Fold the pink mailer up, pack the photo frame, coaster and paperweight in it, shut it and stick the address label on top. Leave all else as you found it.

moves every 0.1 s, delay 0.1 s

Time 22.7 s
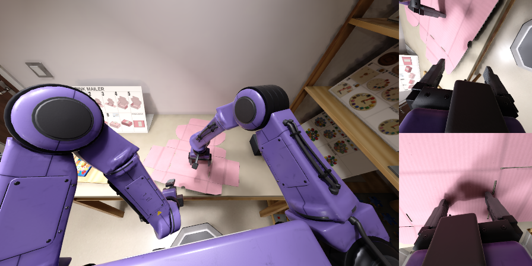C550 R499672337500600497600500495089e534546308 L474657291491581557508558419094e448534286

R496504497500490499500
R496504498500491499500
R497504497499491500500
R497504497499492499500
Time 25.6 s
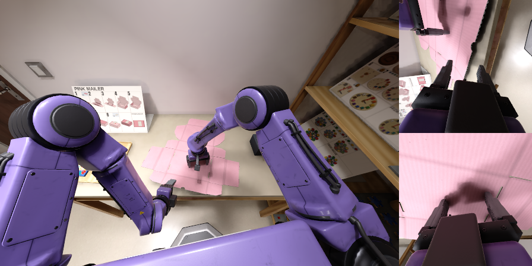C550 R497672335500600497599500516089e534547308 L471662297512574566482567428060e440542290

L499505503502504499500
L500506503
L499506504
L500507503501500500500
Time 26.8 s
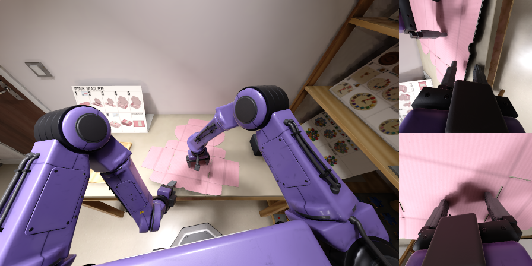C550 R497672335500600497599500516089e534547308 L470668301516570569480571433041e440550294

L501503506
L501503506500500499497
L501502506500500500507
L501501506
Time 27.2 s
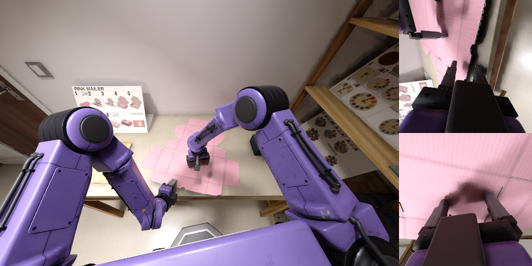C550 R497672335500600497599500516089e534547308 L471669303517570570480572433038e440551294

L501501507
L501501507
L501500507
L501500507
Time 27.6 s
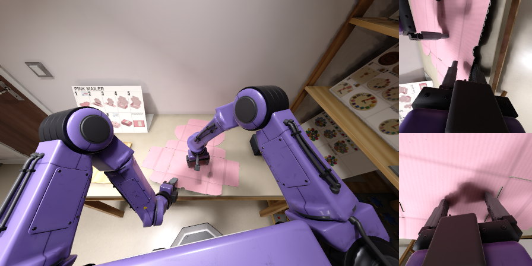C550 R497672335500600497599500516089e534547308 L471670305516570570480572433038e440550294

L502500507500500500491
L502500507
L502499507
L502499507
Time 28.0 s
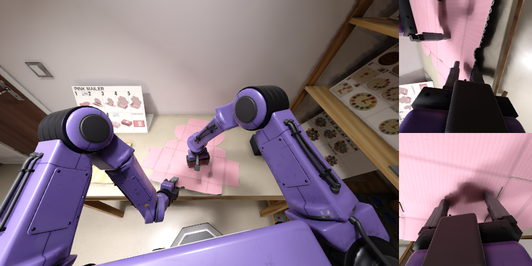C550 R497672335500600497599500516089e534547308 L472670308516570570480572433029e441550294

L502499508
L503499510501500499486
L500501500500500500500
L500502498500500500500
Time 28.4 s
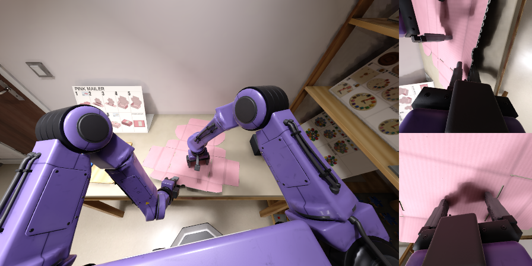C550 R497672336500600497599500516089e534547309 L473669310517570570480572433017e441549294

R501504500499499499500
hold
R501504500
hold
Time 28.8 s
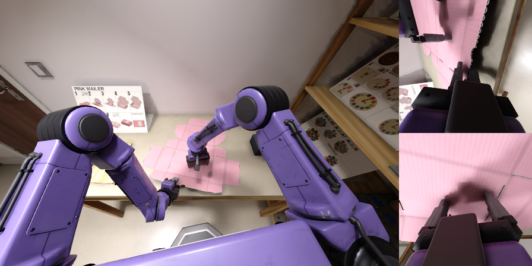C550 R497672335501600497599500517089e535547308 L473669308516570570480572433016e441550294

L500499501500500500504
L501497502
L501495503
L502494504500500499497
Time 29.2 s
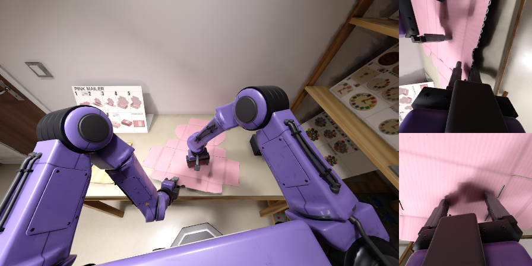C550 R497672335501600497599500517089e534547308 L473669308516570570480572433020e441549293

L502494504
L503494505
L503494505
L502494505
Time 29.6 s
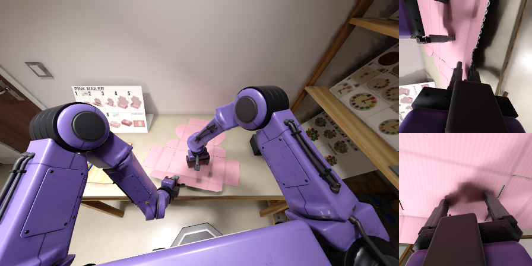C550 R497672335501600497599500517089e535547308 L473667310517570570480572433018e440546293

L502495506
L502496506
L503496507
L503496507499500500500
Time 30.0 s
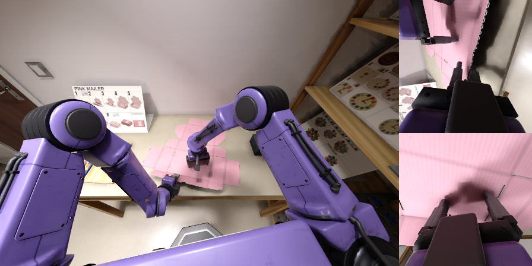C550 R497672335501600497599500517089e535547308 L474665311517570569480571433019e440544292

L503497508
L503499508499500500500
L503502509
L503503510499500500500
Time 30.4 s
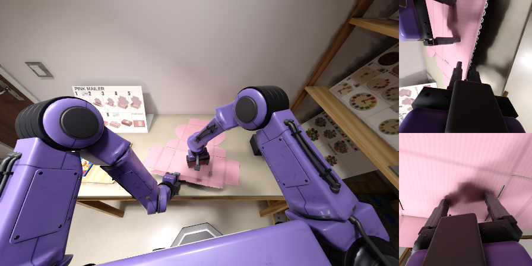C550 R497672335500600497599500517089e535547308 L474664313517571568480570432019e441542291

L502504509
L501504509499500501500
L501505508
R500505499 L501506508499500500500
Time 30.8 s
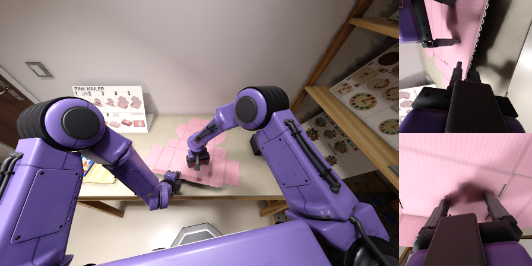C550 R497672336500600497599500517089e535547308 L475665315516573567479569430019e442543291

L500506507497500500500
L500504507494500501500
R501504499 L500502505492500502500e499492497
L500501504492499502500e496493497
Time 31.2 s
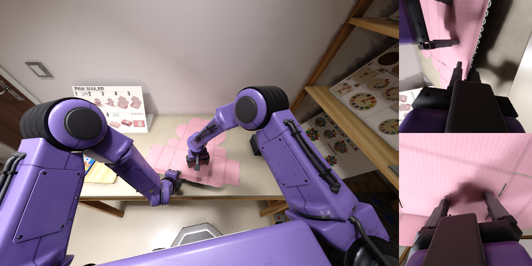C550 R497672335501600497599500517089e534547308 L475667316516576563478565427018e442542291

L500501502494499501500
L500501502496500501500
R501505499 L500500502
hold
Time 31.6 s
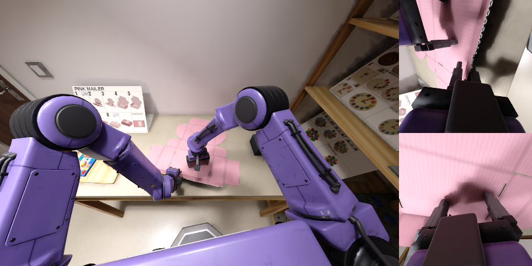C550 R497672335500600497599500517089e534547308 L475667316514581557477559422018e441541290

R501504499
hold
L500500502500500500495
hold
L499501501499499500492
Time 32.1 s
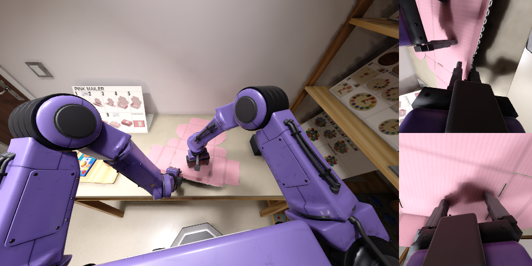C550 R497672335500600497599500517089e534547308 L475667316514581557477558422014e441540290

hold
L499501501499500500500
L499501501499500500500
L499502500499500500491
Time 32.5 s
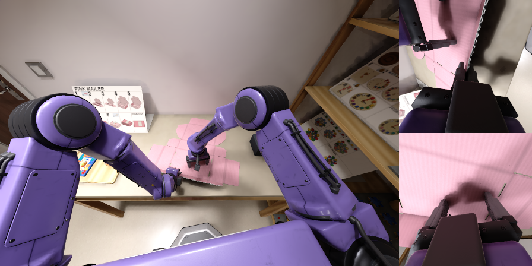C550 R497672335500600497599500517089e534547308 L475667316514582556477558421009e441540290

L499502500499500501500
hold
L499501502499499500500
hold
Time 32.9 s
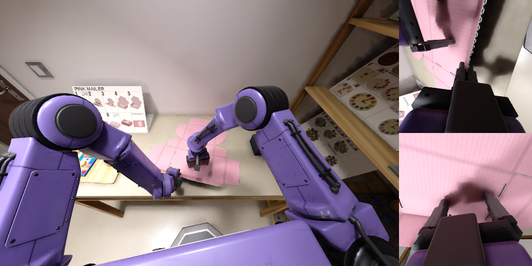C550 R497672335500600497599500517089e534547308 L475668315514583555476556421007e442540290

hold
hold
R501489500
R503478500500500500500
R504470503500500502500
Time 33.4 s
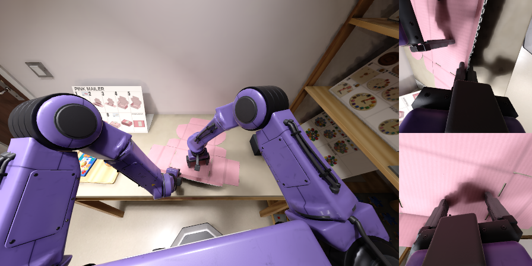C550 R497670335501600496599500517089e535544307 L475668315513583555477556421007e442540289

R507472502499500506500
R509475504497500511500
R510477506497500516500
R514479510496500520500
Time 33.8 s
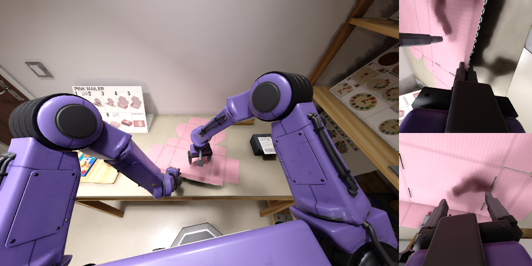C550 R500659336491600495598509517089e549538308 L475668316513582555477557421007e442540290

R517480513496500522503
R523482517496500522500
R527483520496500522500
R531486524496500521500
